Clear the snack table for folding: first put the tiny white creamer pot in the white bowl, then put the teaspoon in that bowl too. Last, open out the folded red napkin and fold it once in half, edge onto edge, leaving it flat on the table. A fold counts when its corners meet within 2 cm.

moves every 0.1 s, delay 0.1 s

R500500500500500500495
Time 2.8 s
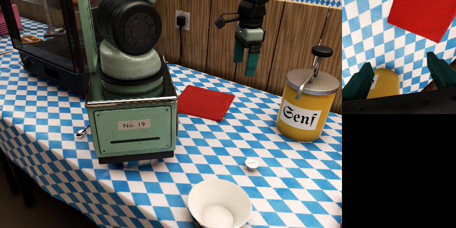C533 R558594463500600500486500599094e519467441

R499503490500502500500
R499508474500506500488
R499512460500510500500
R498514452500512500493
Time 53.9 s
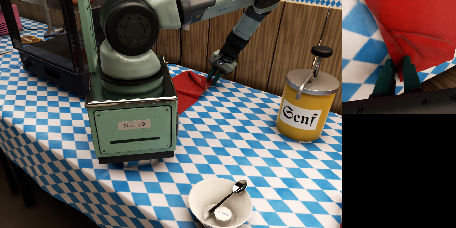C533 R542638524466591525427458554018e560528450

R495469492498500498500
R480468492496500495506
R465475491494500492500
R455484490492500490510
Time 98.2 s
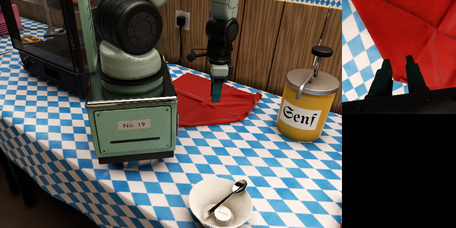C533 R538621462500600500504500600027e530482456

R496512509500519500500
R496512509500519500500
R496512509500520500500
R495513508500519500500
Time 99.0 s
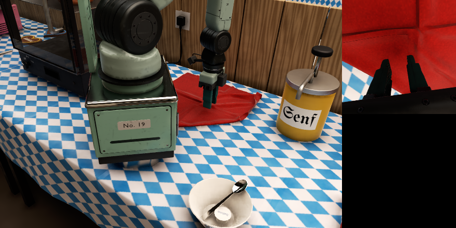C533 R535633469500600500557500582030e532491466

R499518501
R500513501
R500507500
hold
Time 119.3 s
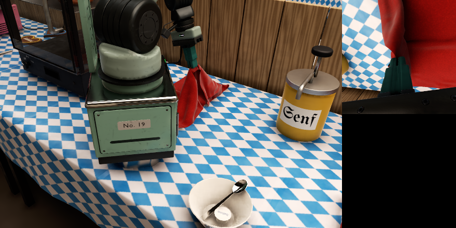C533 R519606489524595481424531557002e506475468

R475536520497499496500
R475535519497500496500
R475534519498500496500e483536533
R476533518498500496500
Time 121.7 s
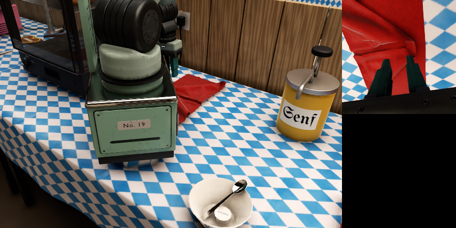C533 R501620503511599493421513560028e506485479

R513504503501507501500
R526509506502514502500
R532511508503518502500
R533511508503519502500
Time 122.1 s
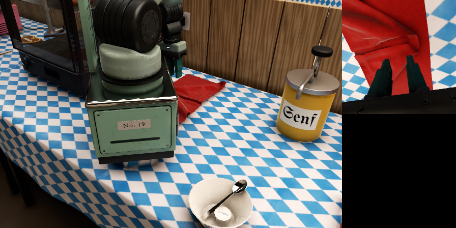C533 R506622504508599493427511567028e510487479

R534511509503519502500
R533511509503519502500e528514493
R532510509503519502500e526514493
R533511508503519502500e525515493
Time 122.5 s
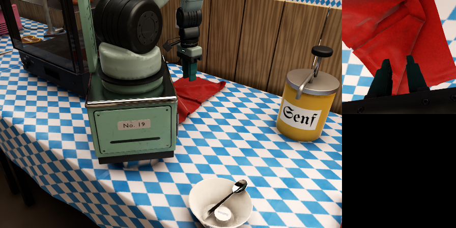C533 R519626507504600495446506584028e522493477

R531511508503518501500e522515494
R530513508503517501500
R524518506502511501500
R517522504
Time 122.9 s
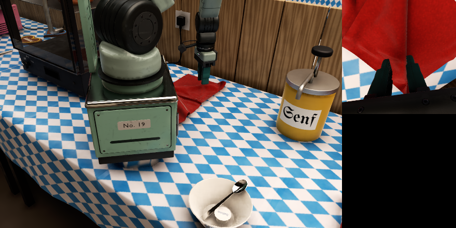C533 R534631511500600499474501597028e532501474

R509519503
R504513502
R504507505
R507502508
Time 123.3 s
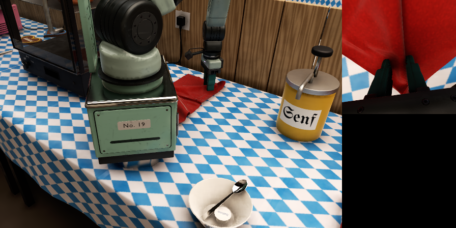C533 R539639513500600500477500597028e536508476

R508501510
R507499510
R503490504500502500500
R499481498501504500500
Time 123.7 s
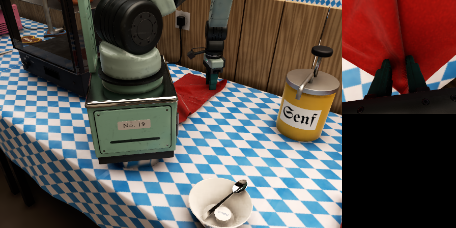C533 R542639517500600499477500597028e537511476

R494482492501510500500
R490488488500516500500
R488492486500518500500
R489493485500519500500
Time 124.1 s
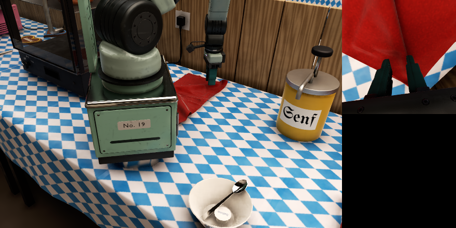C533 R540633514500600500492500600028e534503474

R488493484500519500500
R488493484499518500500
R488493484499519500500
R489493485500519500500
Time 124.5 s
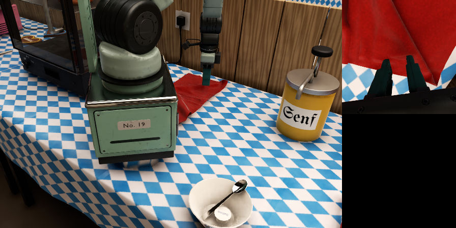C533 R535630507500600500520500598028e528496475

R489493485500518500500
R489493485500518500500
R489493485500518500500
R489494487500516500500
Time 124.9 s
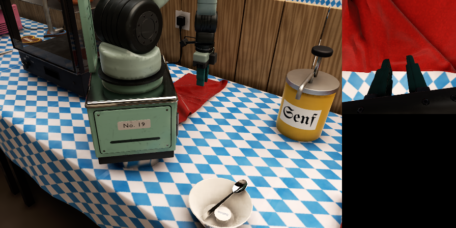C533 R530627500500600500547500588028e522491475

R493497491500510501500
R498499497500504501500
hold
R500500500
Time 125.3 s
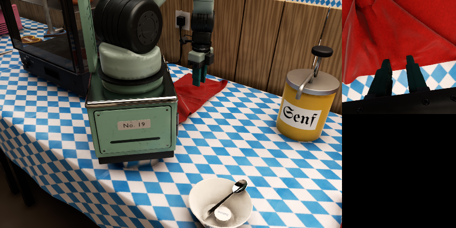C533 R527625497500600500560500580028e519488474

R500502500
R499513500500498500500
R499524500
R500527499500498499500
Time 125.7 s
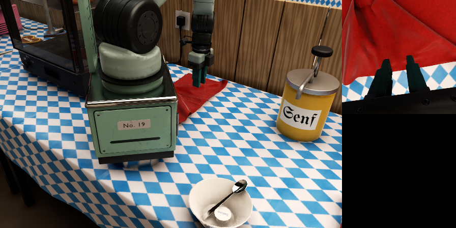C533 R527627497499600500559500581028e520490475

R500525499500498499500
R500519500500498500500
R500514500
hold
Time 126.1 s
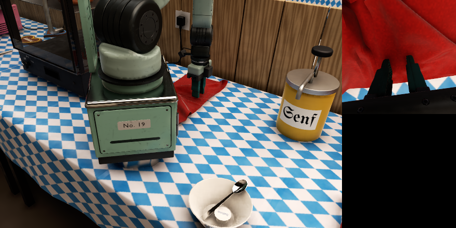C533 R527638496500600500557500582028e521499482

R499502500
hold
R500501500500500500492
hold
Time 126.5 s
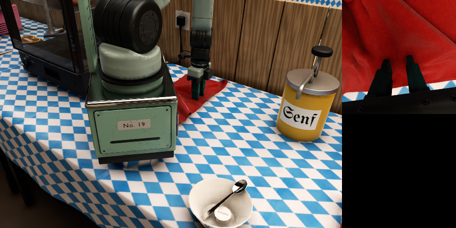C533 R527640496500600500557500582028e521501483

hold
hold
R500500500500500500493
hold
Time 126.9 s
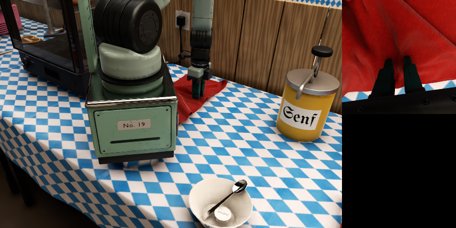C533 R527640496500600500557500582020e521501483

hold
hold
R500501500500500500494
R500501500500500500494
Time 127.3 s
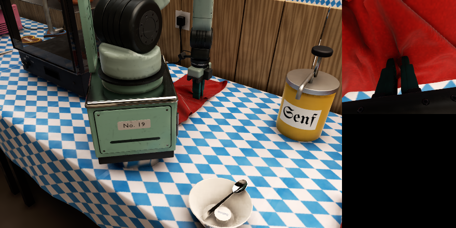C533 R527640496500600500557500582006e521501483

R500500500500500500495
hold
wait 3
R499494503
R499488506500498499500
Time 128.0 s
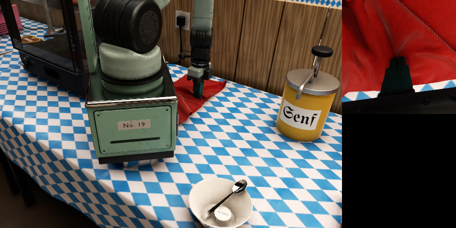C533 R527640496500600500557500582002e521501483

R499487506499493498500
R499488505498491498500
R500494503498494499500
hold
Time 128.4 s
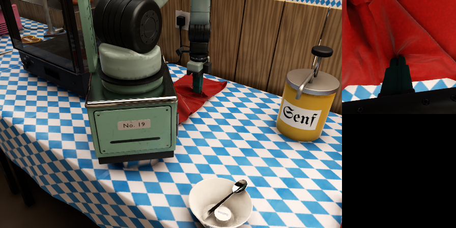C533 R526634499502600499550500587002e517496482

R500500500
hold
R500498501500498500500e502499498
R499492508498492499500e498495498
R498486514497486498500e492492499
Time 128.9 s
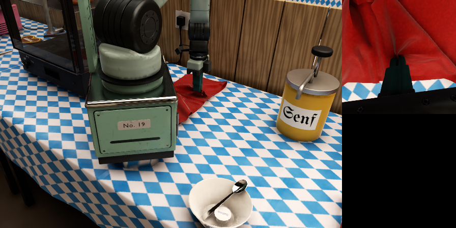C533 R527634499502600498547501588002e517496482

R497483517496482497500e488491500
R497482517495481497500e489492500
R497483517495482497500e491494500
R497485516495482497500
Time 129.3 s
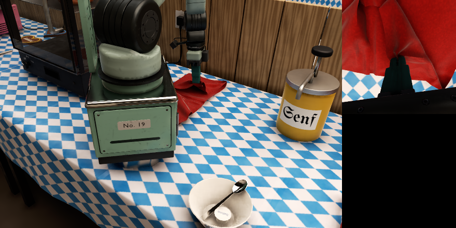C533 R525627506507600493525505597002e513492481

R498487515495482497500
R499488514495482497500
R497488517495482498500
R496489520494482498500
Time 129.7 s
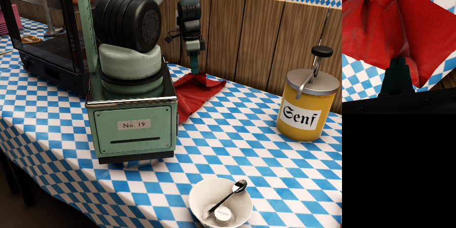C533 R525621512514598489498512599002e510491482

R497497519494482498500
R497504519494482498500
R498508515493483499500
R498509512492483499500
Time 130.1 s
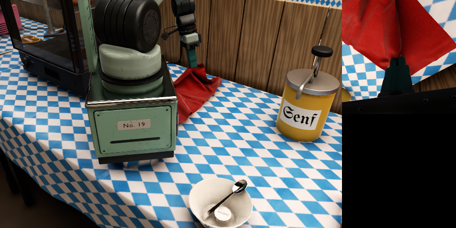C533 R523619521520597485472521594002e508494485

R498511511492483500500
R498512511493483500500
R498514512492483500500
R498514513492483499500
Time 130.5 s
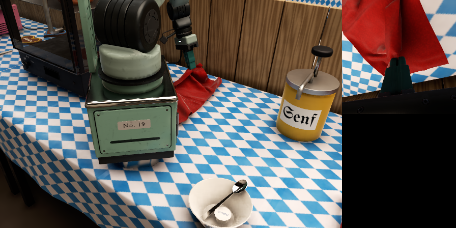C533 R522624526525594479449531580002e507502491

R498515513492483499500
R498515514493483500500
R498516515494487500500
R498516515497492500500
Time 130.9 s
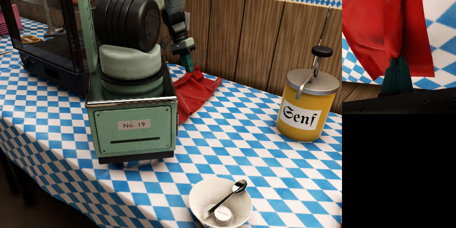C533 R521630532532592475432540561002e505512496

R497516515499496500500
R498515515500499500516
R498509509
R499504503500500500500
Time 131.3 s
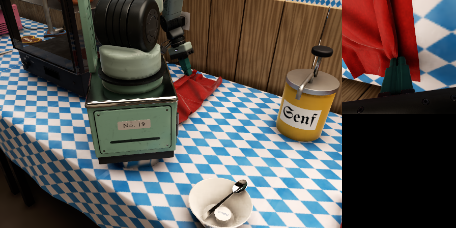C533 R520637538534591475427542554002e504521500

R500500501
R499499501
R492496506e499501501
R486491511501500501500
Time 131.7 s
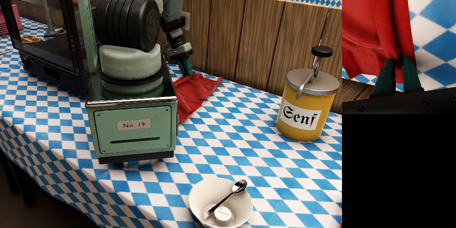C533 R520638539534591474427542554018e503523501

R488483509504500504500
R491476506506499509500
R496476498506496511500
R498480490505492510503
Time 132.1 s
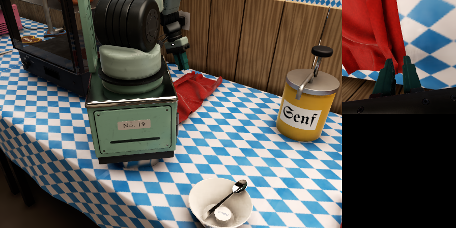C533 R515631543528594479425535556018e505517498

R499485483502488508500
R499490479500485506505
R499493476499483505500
R500493475499482504500
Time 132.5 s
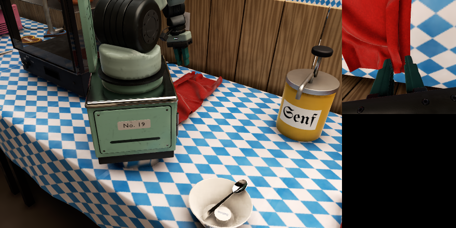C533 R514624536519597487413523543023e512506491

R500493476498482504500
R500493475498482505504
R500494475499483505500
R499495476499483504500
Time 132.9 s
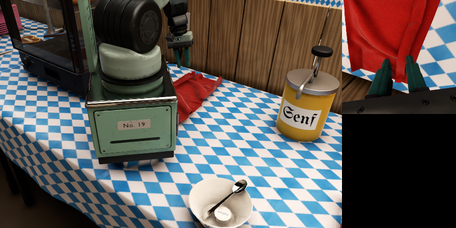C533 R514621525515598490403517517027e516498484

R499496475498482504500
R499497476499482504500e513492484
R500499476500482504500
R500500477500482504500
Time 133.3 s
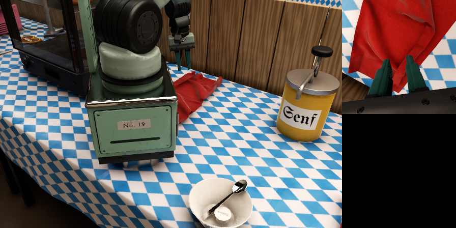C533 R514619515512599492401511490027e521493477

R499500477500482503500
R499501477500482503500
R499501477500482503500
R498502477501482503500
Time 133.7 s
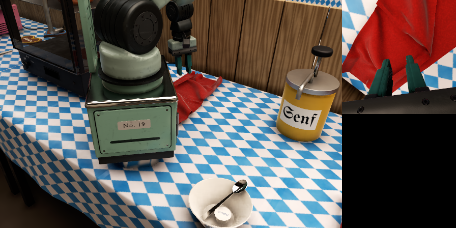C533 R514619505509600495407506464027e524489471

R498502477501483503500
R499502477500482503500
R499503478500482503500
R499503477501483503500
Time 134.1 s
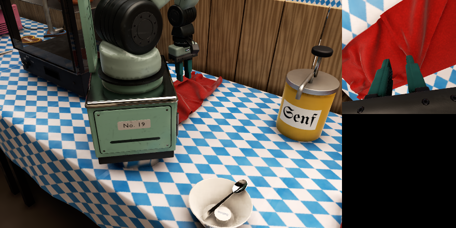C533 R513620495505600498420503440027e526487467

R499502477501483503500
R499502480500484503500
R499501488500491502500
hold
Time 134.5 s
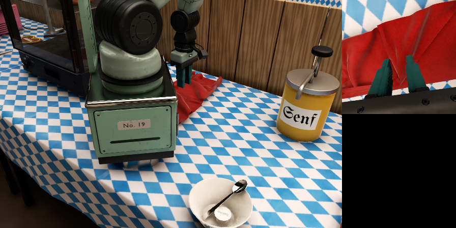C533 R513621485501600500438500422027e528485463

hold
hold
R504512501500500500503
R509523502500499500500
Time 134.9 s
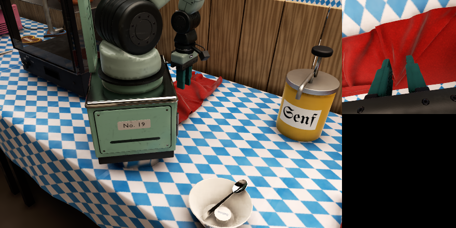C533 R512621484500600500440500420027e528485463

R511527502
R510527502
R509525502
R507519502500499499500
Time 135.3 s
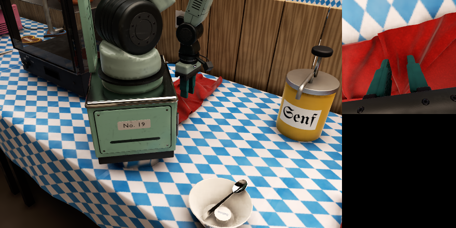C533 R516632485499600500441500419030e534496467

R504514501
R501511501
R500506500
R500502500500500500497
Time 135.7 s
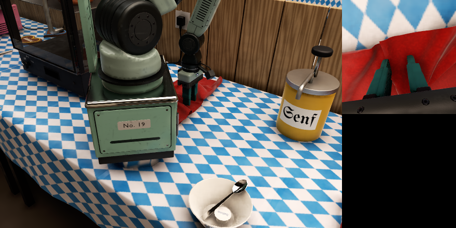C533 R518639486500600500442500419030e539503469

R500501500500500500509
R500500500500500500490
hold
hold
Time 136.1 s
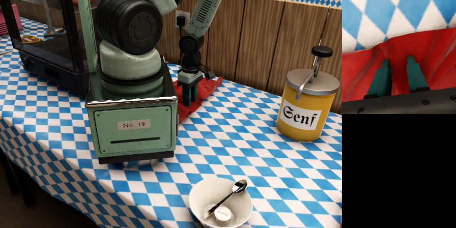C533 R518640486500600500442500419027e539504469

hold
R500501500500500500493
hold
hold
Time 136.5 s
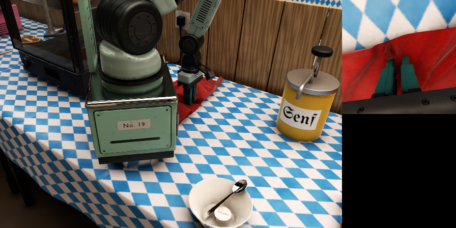C533 R518640486500600500442500419013e539504469

hold
R500500500500500500493
R500500500500500500494
R500501500500500500495
hold
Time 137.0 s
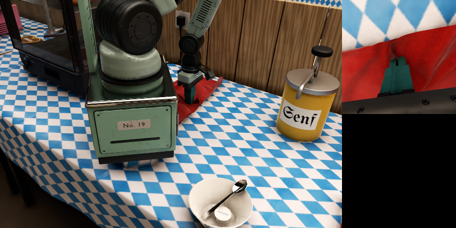C533 R518640486500600500442500419002e539504469

hold
hold
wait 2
R497494499499501500500
R494488498
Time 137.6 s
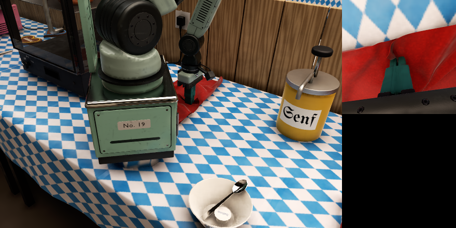C533 R518640486500600500442500419002e539504469

R492486498496503499500
R492488498494505498500
R495493500
R498498500498501500500
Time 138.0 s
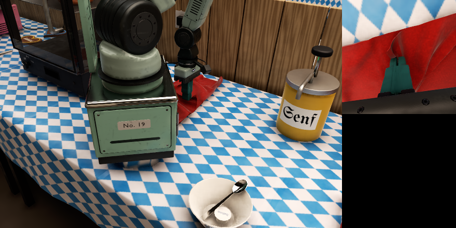C533 R515634485502600495438497422002e532498471

hold
R500500500500500500500
hold
hold
